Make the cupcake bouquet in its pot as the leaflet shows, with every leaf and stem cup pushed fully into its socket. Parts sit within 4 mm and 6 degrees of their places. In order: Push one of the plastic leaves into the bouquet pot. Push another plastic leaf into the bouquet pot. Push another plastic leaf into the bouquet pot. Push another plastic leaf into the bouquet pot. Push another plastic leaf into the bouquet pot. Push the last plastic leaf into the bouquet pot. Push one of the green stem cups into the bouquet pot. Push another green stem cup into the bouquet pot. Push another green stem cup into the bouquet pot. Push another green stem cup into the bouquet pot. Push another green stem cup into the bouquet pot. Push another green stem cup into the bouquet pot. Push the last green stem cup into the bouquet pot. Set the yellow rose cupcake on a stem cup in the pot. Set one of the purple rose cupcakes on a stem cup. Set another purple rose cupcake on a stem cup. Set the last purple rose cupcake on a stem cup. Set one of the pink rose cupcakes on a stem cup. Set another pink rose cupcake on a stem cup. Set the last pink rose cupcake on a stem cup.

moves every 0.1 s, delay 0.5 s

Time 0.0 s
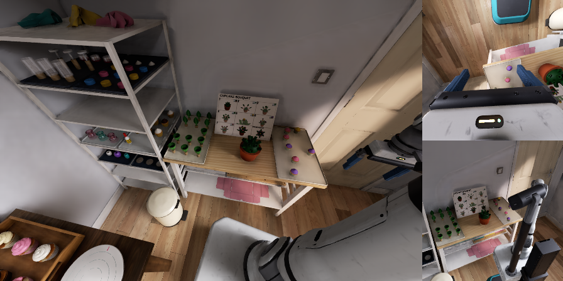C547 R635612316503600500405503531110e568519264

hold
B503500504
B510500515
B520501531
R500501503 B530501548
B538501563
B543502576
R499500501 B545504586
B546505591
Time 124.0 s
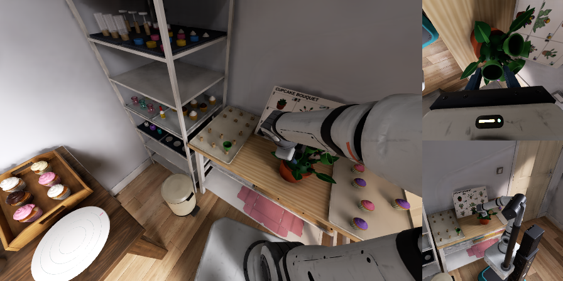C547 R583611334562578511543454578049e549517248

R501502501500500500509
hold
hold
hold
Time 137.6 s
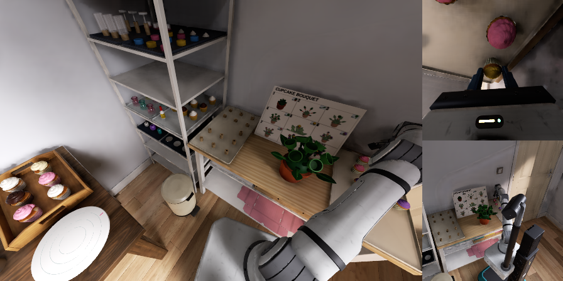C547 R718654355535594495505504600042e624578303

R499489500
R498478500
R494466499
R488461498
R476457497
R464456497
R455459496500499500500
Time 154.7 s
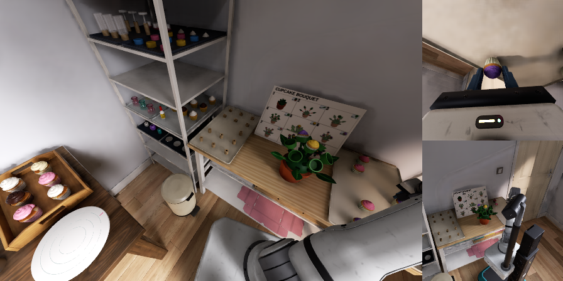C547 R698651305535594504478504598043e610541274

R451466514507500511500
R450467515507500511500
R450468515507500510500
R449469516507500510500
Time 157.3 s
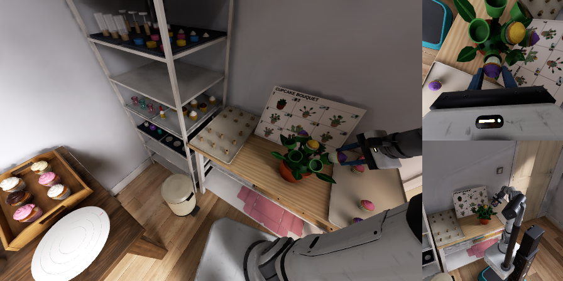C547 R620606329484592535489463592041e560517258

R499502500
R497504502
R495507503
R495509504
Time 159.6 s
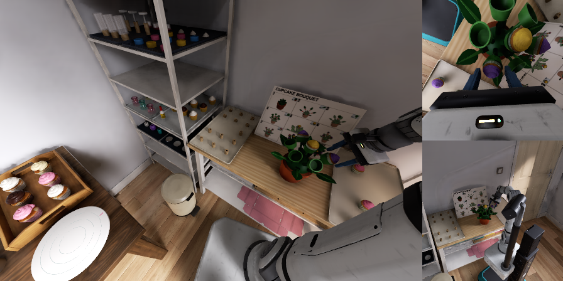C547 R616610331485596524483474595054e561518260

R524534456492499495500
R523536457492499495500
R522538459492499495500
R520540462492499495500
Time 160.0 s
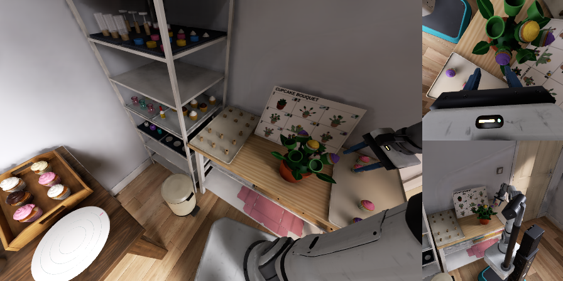C547 R623604320488597519482479596058e559517257

R518541466493499496500
R514538475494500497500
R508533485496500497500
R503526494
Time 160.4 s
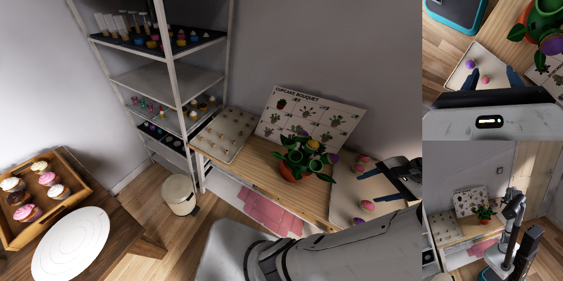C547 R635620299495600507479492597062e566519258

R500519498499500499500
R499511499
hold
R500500500
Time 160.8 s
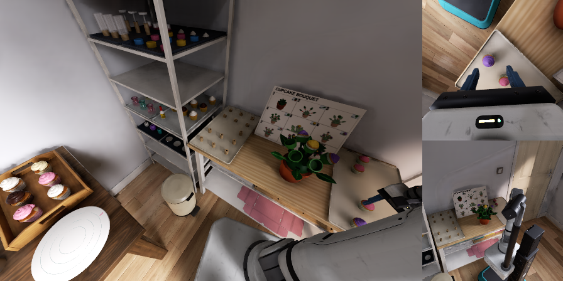C547 R642637287500600498478502598062e576521260

hold
R500502500
R500510500
R500518500
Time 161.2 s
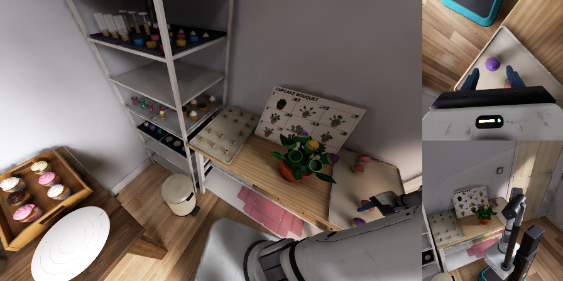C547 R642644286501600497478503598062e579522261

R500521500
R499519500500499500460
R500512500500499500460
R500505500500500500460
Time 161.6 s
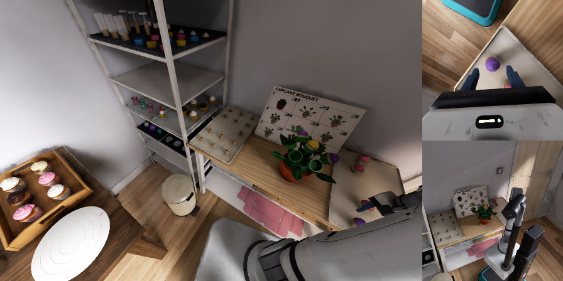C547 R642644286501600497478503598062e580522261

R501501500500500499460
R500500500500500500460
R500500500500500500490
R500500500500500500490
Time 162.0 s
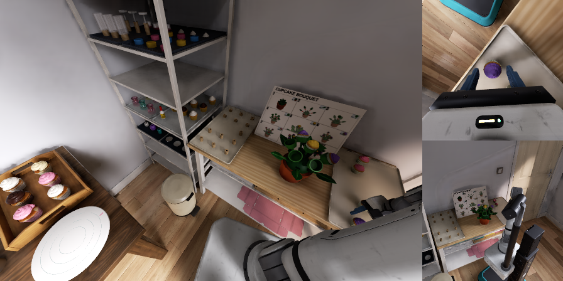C547 R642653286501600497477503597058e586525264

R500500500500500500490
hold
hold
hold
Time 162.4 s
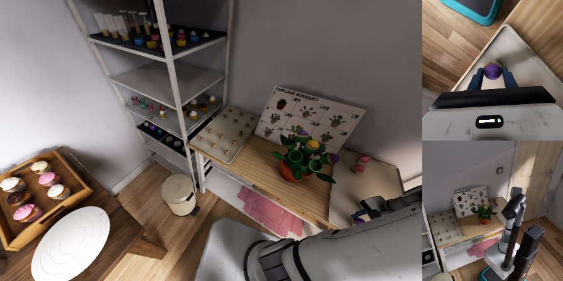C547 R642653286501600497477503597042e586525264

R500490500
R500478501
R498466504
R494459507
R487452512
R481447517499500499500
R474449522497499498500
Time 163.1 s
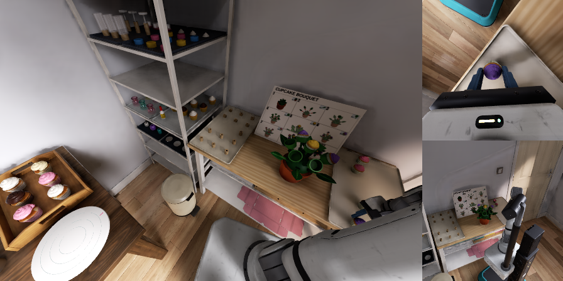C547 R642650286501600497477503597042e583524263

R469453525496498496500
R465458528495498493500
R461462529495499491500
R458468530497499489500
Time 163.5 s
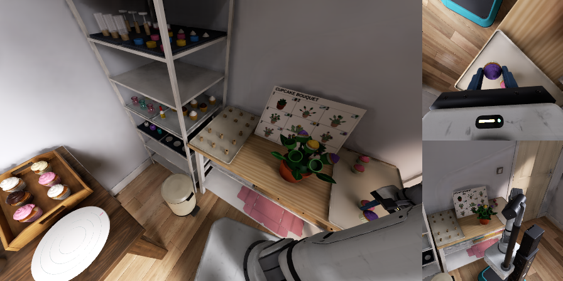C547 R638632290502600497477503597042e567519258

R456472530500499488500
R453475530502499487500
R451479530504499486500
R450485532508499486500
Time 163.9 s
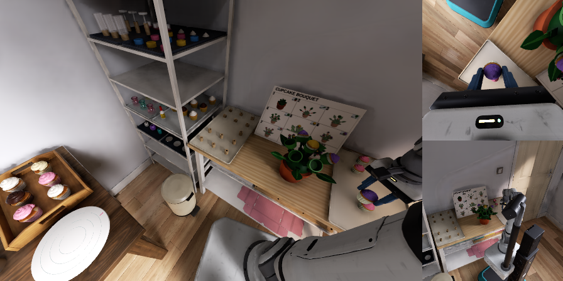C547 R624612301511599490476512596042e550517251

R449491532512499486500
R450500530516499487500
R456507528518499489500
R470516524516498492500
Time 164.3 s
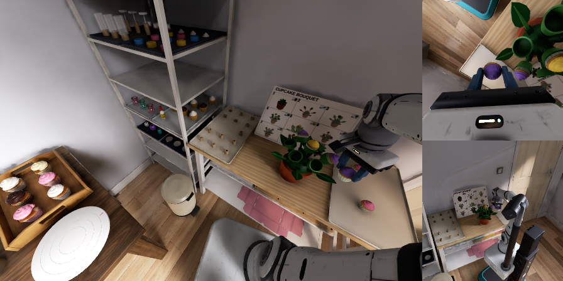C547 R604600313531595491478517596042e542518238

R485522519512498495500
R498523512507499498500
R506518507
R506510503501500500500
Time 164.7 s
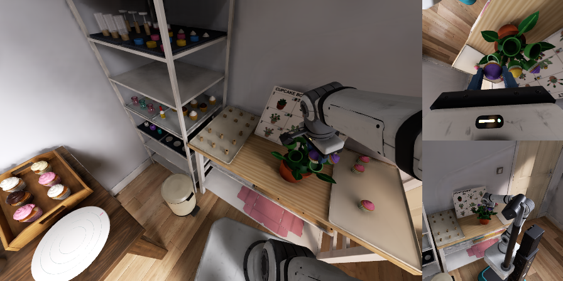C547 R582597326550586509479502598042e548519230

R502504501
hold
hold
R501501501
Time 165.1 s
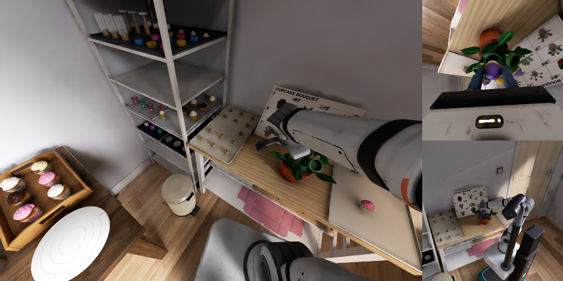C547 R577605332555581522477489597042e549518234

R502503501
R504507502500500501500
R505509503
R506508503
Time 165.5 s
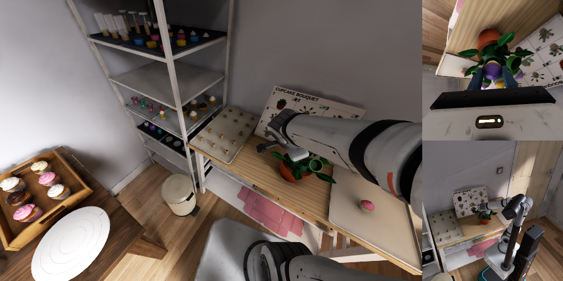C547 R578607333555580522478489597042e549518235

R505506502
R503505501
R502503501500500500514
R501502501500500500512
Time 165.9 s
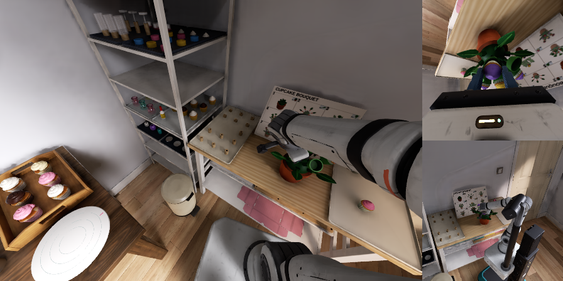C547 R579609333554581522478488597042e549517237

R501501500
hold
hold
hold
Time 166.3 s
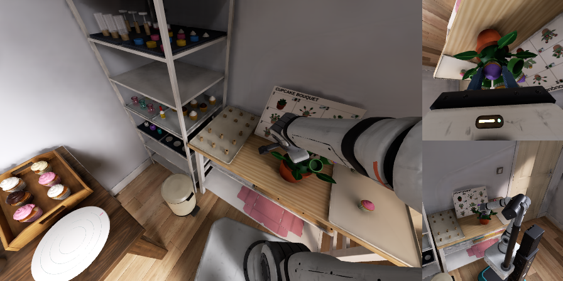C547 R581612334554581522478488597042e548517239

hold
hold
hold
hold
R494490497
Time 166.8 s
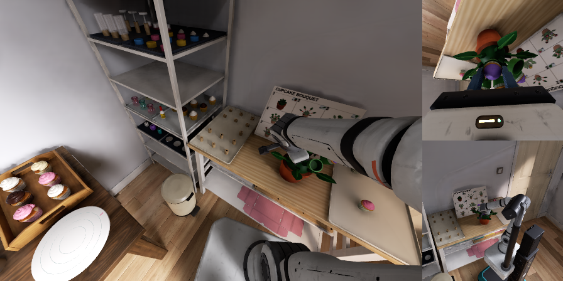C547 R581612334554581522478488597042e548517239

R490479495
R502468497499500501500
R520463502498500502508
R539468507498500503500
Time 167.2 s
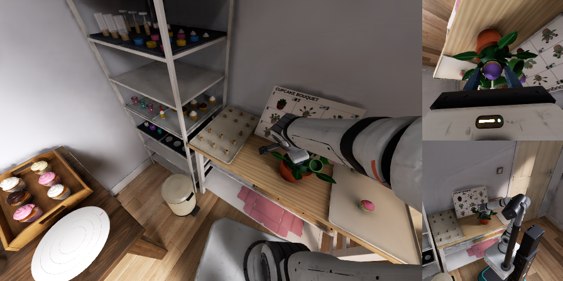C547 R581612334554581522478488597054e548517240

R551476510497500503500
R559485513497500503500
R562491514497500502500
R562497513497500502500
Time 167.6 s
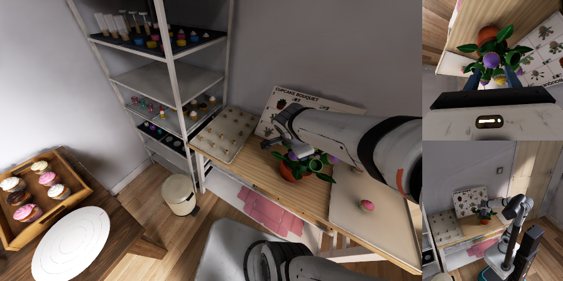C547 R583600334553582521478489597054e547518233

R561502514497500502500
R561507515498501502500
R560511515498501502500
R560515514497500502500
